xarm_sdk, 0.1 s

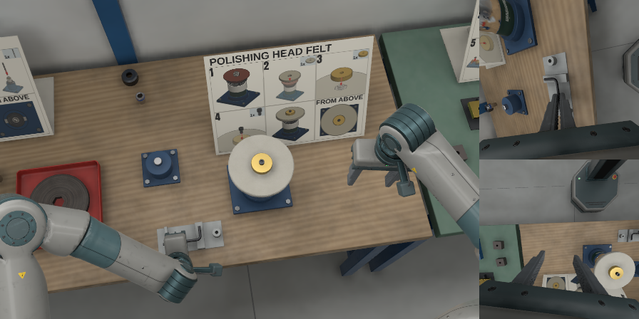R 510 -457 279, 1 0 -100, 18 98 0, 70. L 488 -21 32, 50 -1 -86, -86 0 -50, 5. Base. Camera 185 -130 1313, 37 -5 -93, -14 -99 0
right.set_servo_cartesian([509.7, -457.0, 278.7, 179.8, 0.8, 169.5])
right.set_gripper_position(463)
left.set_servo_cartesian([488.5, -21.5, 31.5, -149.7, -0.3, -90.2])
left.set_gripper_position(36)
base.move(0.0, 0.0, 0.0)

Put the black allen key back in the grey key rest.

right.set_servo_cartesian([509.8, -457.0, 278.6, 179.8, 0.8, 169.5])
left.set_servo_cartesian([488.6, -21.3, 25.1, -149.7, -0.4, -90.2])
left.set_gripper_position(3)
base.move(0.0, -0.1, 0.0)
